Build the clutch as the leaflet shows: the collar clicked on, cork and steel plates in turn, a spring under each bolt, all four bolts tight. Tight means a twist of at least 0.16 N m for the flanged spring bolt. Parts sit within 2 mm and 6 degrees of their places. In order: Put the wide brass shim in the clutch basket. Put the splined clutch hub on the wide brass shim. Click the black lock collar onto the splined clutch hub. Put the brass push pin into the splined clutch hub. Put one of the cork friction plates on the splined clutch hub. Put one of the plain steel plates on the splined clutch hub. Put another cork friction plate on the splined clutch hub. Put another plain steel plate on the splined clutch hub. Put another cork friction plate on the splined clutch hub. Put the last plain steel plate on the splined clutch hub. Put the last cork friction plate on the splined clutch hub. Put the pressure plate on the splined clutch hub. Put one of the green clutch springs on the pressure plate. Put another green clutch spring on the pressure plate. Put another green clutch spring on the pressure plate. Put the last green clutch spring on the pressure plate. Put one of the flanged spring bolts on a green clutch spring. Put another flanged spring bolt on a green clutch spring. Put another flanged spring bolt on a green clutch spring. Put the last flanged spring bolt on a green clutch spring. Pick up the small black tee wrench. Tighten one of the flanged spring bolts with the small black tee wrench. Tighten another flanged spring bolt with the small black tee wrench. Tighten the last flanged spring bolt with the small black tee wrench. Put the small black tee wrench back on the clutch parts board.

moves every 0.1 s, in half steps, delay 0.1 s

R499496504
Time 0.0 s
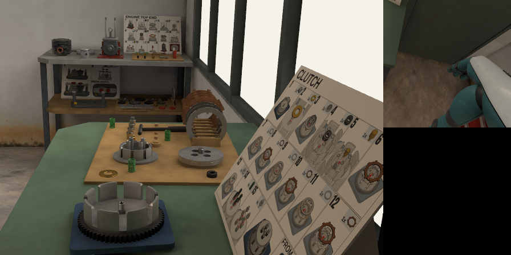C516 R394525312500600501595500470096t515488623i521606624m504606625r487607622l472604602e326541330

Rm500498500
Ri498500500m500481499r500489501l500498501
Ri496500500m500456485r500458494l502476507
Ri495500500m502444462r502436467l506446496
Ri496500500m502457456r503447447l507438468
Rm502480467r502475452l504460454
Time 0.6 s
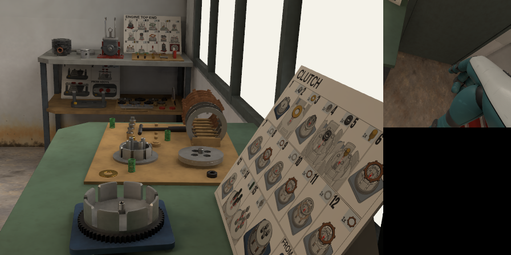C516 R394525312500600501595500470074t515488623i516605624m505548592r489544593l477552599e326541330

Rm501495486
Rm500499493l501500485
Rm500500495r500500498l501500497
R499490502l501500498
R499474502e495478496
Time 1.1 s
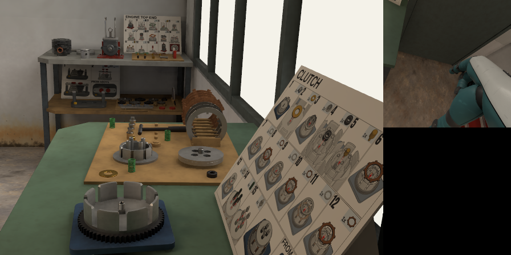C516 R394525312500600501595500470072t515488623i515605624m506543574r490540567l479539563e326541330

R499458502r500500499l500500498e494460498
R499446504l500500498e494448501
R498452506e493452502
R499462504e490458503
R500478503e489472501
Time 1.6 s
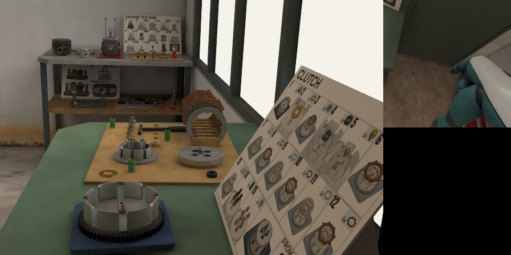C516 R394514312500600501595500470072t515488623i515605624m506543574r490540566l478539560e326529331

hold
hold
hold
hold
hold
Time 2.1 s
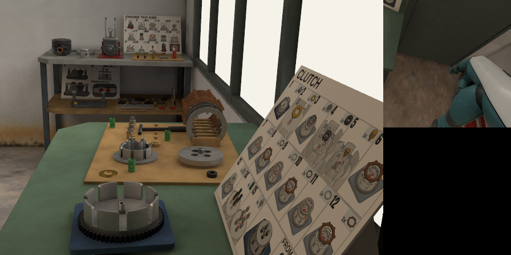C516 R394514312500600501595500470072t515488623i515605624m506543574r490540566l478539560e325528332

hold
B501505504
B503512511
B506521520
B508529527
B509536534
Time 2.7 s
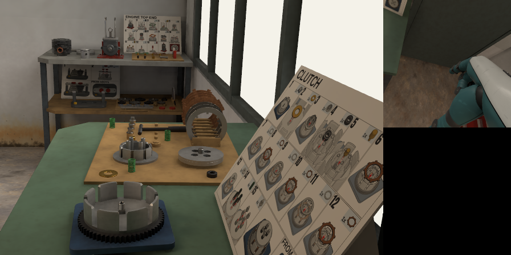C516 R401514321500600501596500474072t515488623i515605624m506543574r490540566l478539560e336529341

B511544540
R500496503 B512550546
B513555551
B514560556
B515564560
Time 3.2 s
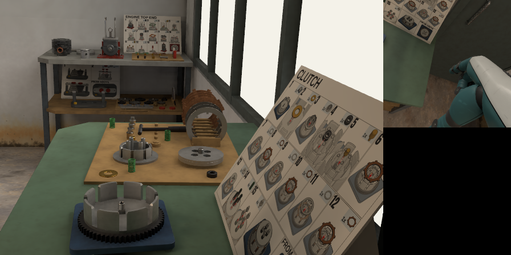C516 R430514362500600501600500490072t515488623i515605624m506543574r490540566l478539560e362528372

B515567562
B515569564
B516571565
B516570565
R497496500 B515569564
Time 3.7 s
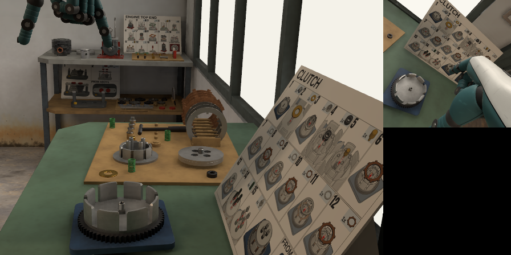C516 R457514427499600500599500514072t515488623i515605624m506543574r490540566l478539560e389528421

B515567563
B514564559
B514560555
B513555551
B512549546
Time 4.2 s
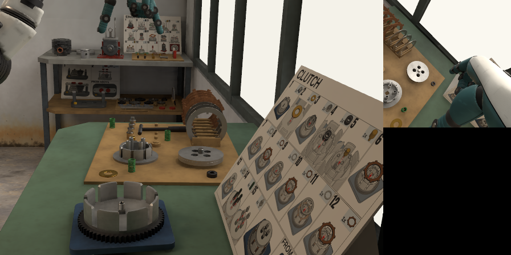C516 R467513492499600500594500535072t515488623i515605624m506543574r490540566l478539560e402528468

B510542539
B508534532
B507526525
B505518517
B503510509
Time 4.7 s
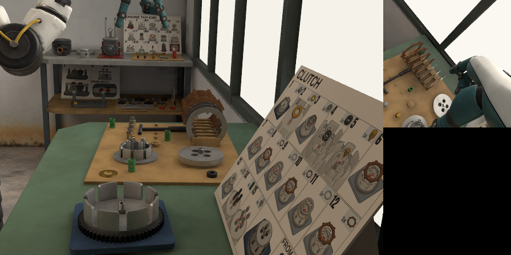C516 R467513529500600500589500546072t515488623i515605624m506543574r490540566l478539560e405528494

hold
hold
hold
hold
hold
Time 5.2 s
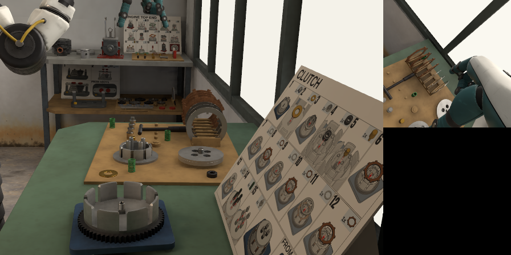C516 R467514531499600501588500547072t515488623i515605624m506543574r490540566l478539560e405528496

R498512496500510503500t500504501i500492501
R499532482501520506500t500512501i500483499
R499552463502532507500t500511501i500484497
R496566451501540506500t500512499i500486489
R490576436498548503500t500510494i501488484
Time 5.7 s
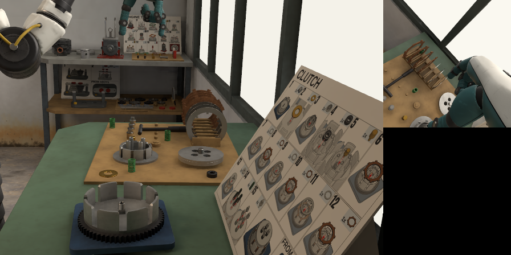C516 R467522526496600502595503532052t515499624i515588622m506543574r490540566l478539560e399532489

R484580424496552499500t500512487i500495492
R479582414494554498500t500512484i500497493
R477584410494554495500t501510495i500496498l501500499
R477584410494554495500t500514501i502485492m500500498r500501498l501500497
R477586410495554496500t500501498i500500499m500500501r500501500l501500500
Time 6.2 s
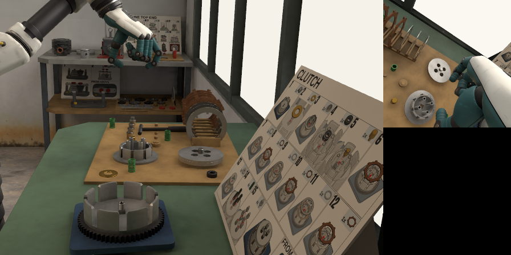C516 R463544505497600500599503486029t516516611i516577608m506543574r490540566l479539560e381535468

R476582414497554498500t500498494m500500501r500500501
R476578417498554499500t500494494l500500501
R478576421498554499500t500497497
R479576424500552497500
R483576438500544497500
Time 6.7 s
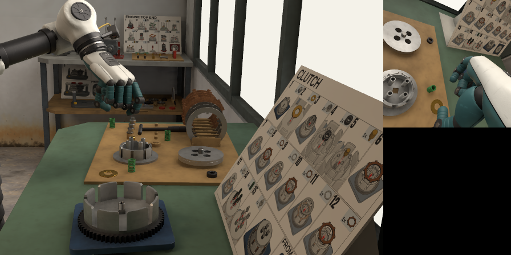C516 R457565483499600499581501442030t516516607i516578608m506543575r490540566l479539560e369532456

R487574452500534497500
R493560477500520497500
R496544492
R499522502
R499508502
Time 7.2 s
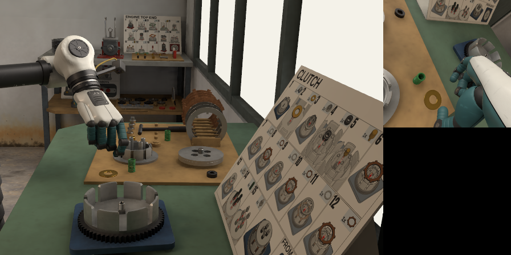C516 R455581474501600500567500426030t516516607i516578608m506543575r490540566l479539560e364536459

hold
hold
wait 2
R500496503
R501494506
hold
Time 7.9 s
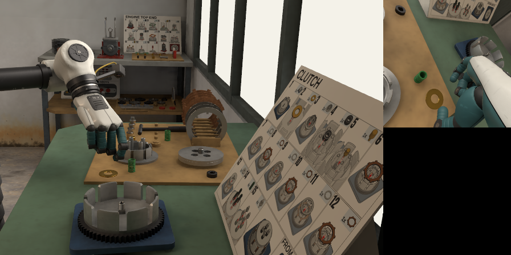C516 R455581474501600500567499426030t516516607i516578608m506543575r490540566l479539560e364536459

hold
R499496502
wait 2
R499500502
R499504502
R499508504
R499510504
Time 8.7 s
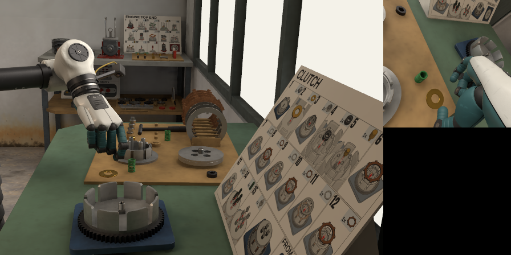C516 R455582475501600500567499426030t516516607i516578608m506543575r490540566l479539560e364536460

R500510503
R499510502
R499510502502500501500
R499510502
R500508503
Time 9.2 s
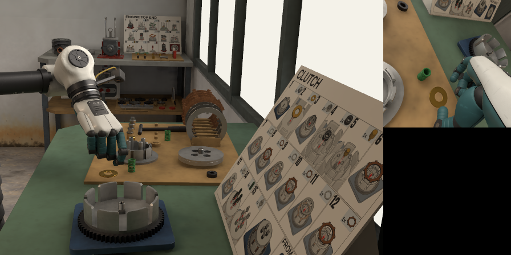C516 R455585475500600500567500426030t516516607i516578608m506543575r490540566l479539560e363538461

R499508504
R499508504
R499510502
R499510502
R499510502
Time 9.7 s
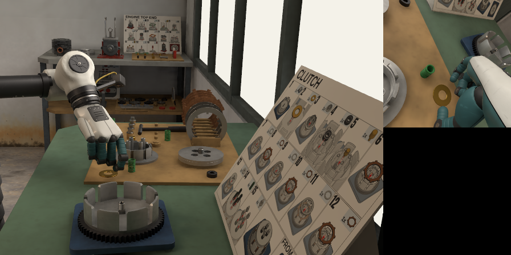C516 R455588475500600500567500426030t516516607i516578608m506543575r490540566l479539560e362539463

R500508503
R500508503
R500506503
R499506502
R500504500
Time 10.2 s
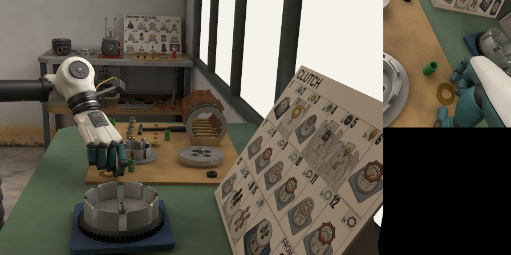C516 R455591475500600500567500426030t516516607i516578608m506543575r490540566l479539560e362540465

R500504500
R499496502
hold
hold
hold
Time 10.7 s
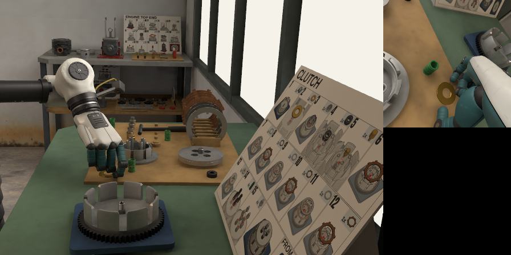C516 R454591475500600501567500426030t516516607i516578608m506543575r490540566l479539560e362540465

hold
R500498503
Rt501505500i501495500
hold
R500498503499500502500i501495500
Rt500503500i500495500
Ri500495500
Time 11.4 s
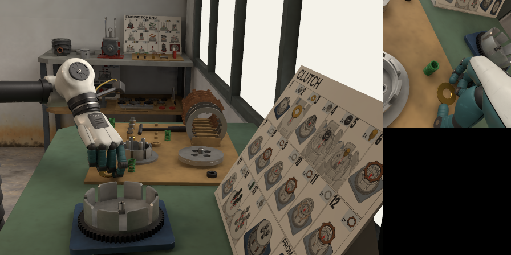C516 R455591475499600500567500426023t517521607i517573608m506543575r490540566l479539560e362540465

Rt500502500i500495500
Ri500495500
Rt500499499i500499499
Rt500501498i501497498m500500498r500500498l500500499
Rt500505498i501495497m500500497r500500497l501500497
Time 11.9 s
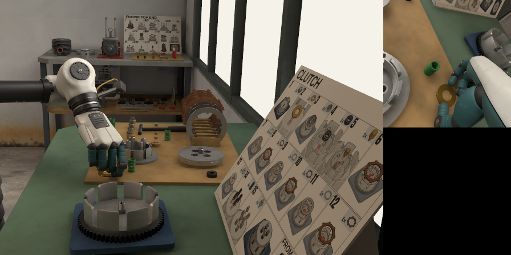C516 R455591475499600500567500426020t517521607i517569608m506543575r490540566l479539560e362540465

R499498502m500500497
R499500502t500506499i501493498m500500497r500500497
Rm500500497r500500497l501500497
Ri501492498m500500497
Rm500500497r500500497
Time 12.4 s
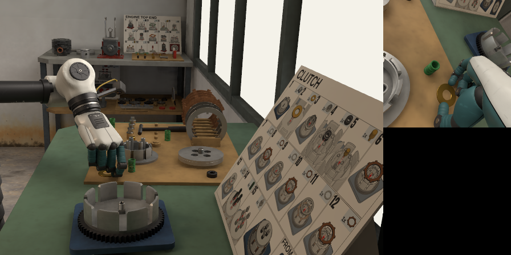C516 R455591475499600500567500426019t517522607i517569608m506544570r490540562l479539556e362540465

Rm500500497r500501497l500500498
hold
Rm500500497r500501497l500501498
hold
R500498503
